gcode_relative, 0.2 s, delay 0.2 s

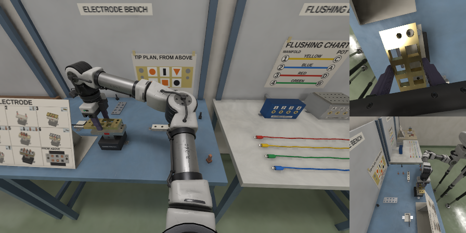R 591 451 155, 0 0 -100, 97 24 0, 58. Base. Camera 253 24 545, 75 21 -63, 27 -96 0

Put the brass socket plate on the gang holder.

G91 G1 X1.4 Y-0.6 Z-0.3 A0.0 B0.0 C0.0 S47.8
